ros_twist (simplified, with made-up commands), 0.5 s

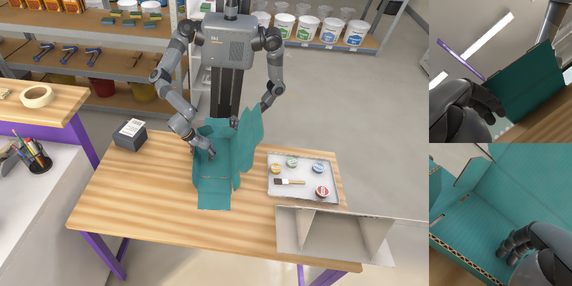R 607 -56 820, 1 -3 -100, -6 100 -3, 66, tips 17 6 123, 27 88 125, 6 88 124, -16 88 121. L 347 58 726, 100 1 -5, -5 -1 -100, 58, tips 17 -10 124, 27 -84 125, 6 -84 125, -16 -84 121. Base. Camera 1391 76 1752, -68 -6 -73, -13 99 3

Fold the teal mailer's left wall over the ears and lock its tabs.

right_twist: {linear: {x: 0.000, y: 0.000, z: 0.000}, angular: {x: 0.00, y: 0.00, z: 0.00}}
right_gripper: {position: 0.067}
right_thumb: {thumb_x: 0.000, thumb_y: 0.000, thumb_z: 0.000}
right_index: {index_x: 0.000, index_y: 0.000, index_z: 0.000}
right_middle: {middle_x: 0.000, middle_y: 0.000, middle_z: 0.000}
right_ring: {ring_x: 0.000, ring_y: 0.000, ring_z: 0.000}
left_twist: {linear: {x: 0.005, y: -0.138, z: 0.009}, angular: {x: 0.01, y: -0.04, z: 0.15}}
left_gripper: {position: 0.058}
left_thumb: {thumb_x: 0.000, thumb_y: 0.000, thumb_z: 0.000}
left_index: {index_x: 0.000, index_y: 0.000, index_z: 0.000}
left_middle: {middle_x: 0.000, middle_y: 0.000, middle_z: 0.000}
left_ring: {ring_x: 0.000, ring_y: 0.000, ring_z: 0.000}
cmd_vel: {linear: {x: 0.000, y: 0.000}, angular: {z: 0.000}}
